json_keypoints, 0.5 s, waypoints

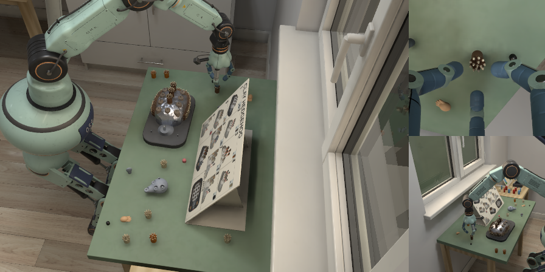R 504 245 72, 0 0 -100, 9 100 0, 37, tips 0 -27 146, 23 14 146, -23 13 146. Base. Camera 583 -963 1210, -7 62 -78, 99 13 2
{"arm": {"points": [503.8, 244.7, 192.2, 501.5, 216.3, 72.2, 506.9, 273.3, 72.3], "thumb": [0.0, -26.5, 146.4], "index": [23.2, 13.5, 146.3], "middle": [-22.9, 13.4, 146.3]}, "base": [0.0, 0.0, 0.000]}

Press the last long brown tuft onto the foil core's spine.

{"arm": {"points": [502.4, 244.2, 141.6, 500.1, 215.8, 21.6, 505.4, 272.9, 21.7], "thumb": [0.0, -25.7, 146.4], "index": [23.2, 13.6, 146.2], "middle": [-22.5, 13.1, 146.2]}}
